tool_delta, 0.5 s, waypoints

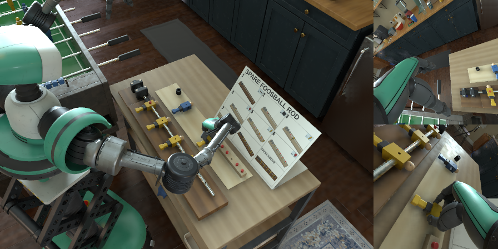R 94 1080 827, 0 100 0, -51 0 86, 15, tips 15 25 124, 15 67 125, 7 44 67, -10 40 60, -21 40 54. L -254 620 1084, 0 100 0, -60 0 -80, 96, tips 15 12 123, 21 -106 124, 4 -106 125, -13 -107 122, -28 -104 102. Base. Camera 1890, 0 77 64, 100 0 0

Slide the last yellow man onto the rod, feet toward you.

R506487450500500500485t502521494i503480494m500500496r500500497l500501498 L500500500500500500500t500500500
